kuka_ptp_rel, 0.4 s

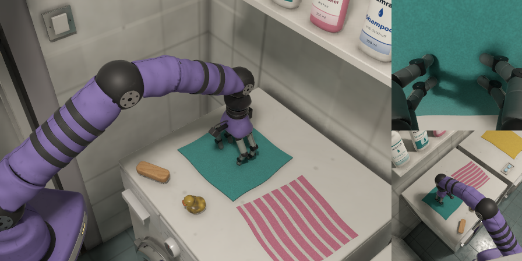R joints -34 50 8 70 -7 60 -94, 540 383 18, 0 1 -100, -73 68 0, 62, tips 18 -39 147, 18 39 147, -18 39 147, -18 -39 147. Torso joints 491. Camera 570 -466 941, -12 70 -71, 99 15 -2

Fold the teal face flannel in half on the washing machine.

PTP_REL {A1 0.03, A2 -1.43, A3 0.08, A4 2.88, A5 -0.03, A6 -1.44, A7 0.32}
GRIP(63.1)
SET_middle({middle_x 0.0, middle_y 0.4, middle_z 0.0})
SET_ring({ring_x 0.0, ring_y 0.1, ring_z -1.2})
